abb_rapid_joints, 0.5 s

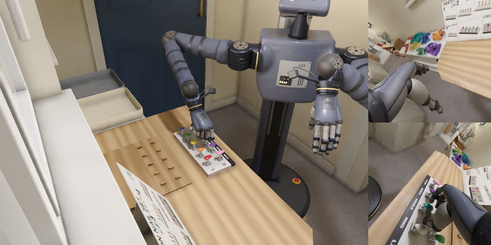R joints 80 110 -102 137 86 -37 -16, 314 -337 51, 0 0 -100, 77 64 0, 10, tips 18 29 107, 18 63 108, 6 44 66, -10 41 58, -21 41 53. L joints 82 15 -55 105 49 -115 67, 527 24 276, 0 0 -100, -100 0 0, 96, tips 15 12 123, 21 -106 124, 4 -106 125, -13 -107 122, -28 -104 102. Torso joints 632. Base. Camera 1306 -228 873, -79 -16 -59, -18 98 -2
T_ROB_R: MoveAbsJ [79.6,109.7,-102.4,137.4,85.9,-36.5,-16.3], vmax, fine, tool0;
T_ROB_R: g_MoveTo 9.7;
T_ROB_R: Set_thumb [17.7,29.0,106.7];
T_ROB_R: Set_index [18.2,63.4,107.7];
T_ROB_R: Set_middle [6.2,44.2,65.9];
T_ROB_R: Set_ring [-10.3,41.3,57.9];
T_ROB_R: Set_little [-21.4,40.9,52.6];
T_ROB_L: MoveAbsJ [82.3,15.3,-55.1,104.8,49.4,-114.9,66.5], vmax, fine, tool0;
T_ROB_L: g_MoveTo 96.0;
T_ROB_L: Set_thumb [15.1,12.0,123.1];
T_ROB_L: Set_index [21.1,-105.7,124.2];
T_ROB_L: Set_middle [4.0,-106.2,125.3];
T_ROB_L: Set_ring [-12.5,-106.9,121.6];
T_ROB_L: Set_little [-28.1,-104.4,102.2];
Set_torso [631.5];
Set_base [0.0,0.0,0.0];

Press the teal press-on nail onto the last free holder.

T_ROB_R: MoveAbsJ [80.6,111.1,-98.6,138.4,89.5,-40.1,-16.9], vmax, fine, tool0;
T_ROB_R: g_MoveTo 10.1;
T_ROB_R: Set_thumb [17.7,28.3,106.6];
T_ROB_R: Set_index [17.4,64.6,107.7];
T_ROB_R: Set_middle [6.2,43.9,73.9];
T_ROB_R: Set_ring [-10.0,39.9,65.0];
T_ROB_R: Set_little [-21.5,39.5,59.0];
